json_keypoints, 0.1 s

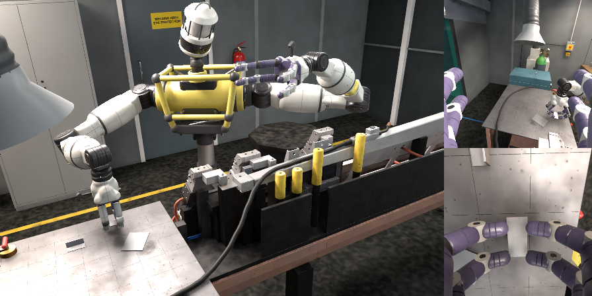R 763 -293 25, -1 0 -100, -84 -54 1, 27, tips 29 -28 210, 29 25 211, -29 26 210, -29 -27 211. L 641 363 631, 72 -69 -7, -69 -72 4, 202, tips 29 117 235, 29 -117 234, -29 -117 234, -29 117 234. Camera 1992 411 938, -91 -14 -40, -13 99 -5
{"right": {"points": [764.3, -292.4, 144.9, 783.3, -280.1, 24.7, 743.5, -305.8, 25.1], "thumb": [29.5, -27.7, 210.1], "index": [29.5, 25.3, 210.7], "middle": [-29.5, 26.0, 210.4], "ring": [-29.5, -26.6, 210.5]}, "left": {"points": [555.4, 446.4, 639.8, 564.5, 283.4, 635.7, 718.2, 442.9, 626.8], "thumb": [29.5, 116.9, 234.5], "index": [29.5, -116.9, 234.5], "middle": [-29.5, -116.9, 234.5], "ring": [-29.5, 116.9, 234.5]}}

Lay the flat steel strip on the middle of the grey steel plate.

{"right": {"points": [787.3, -249.4, 144.9, 800.5, -241.4, 24.8, 773.4, -259.0, 25.0], "thumb": [29.5, -23.6, 208.0], "index": [29.5, 17.3, 206.7], "middle": [-29.5, 18.0, 206.4], "ring": [-29.5, -17.5, 206.5]}, "left": {"points": [554.8, 447.1, 639.4, 563.7, 284.1, 635.5, 717.6, 443.4, 626.6]}}
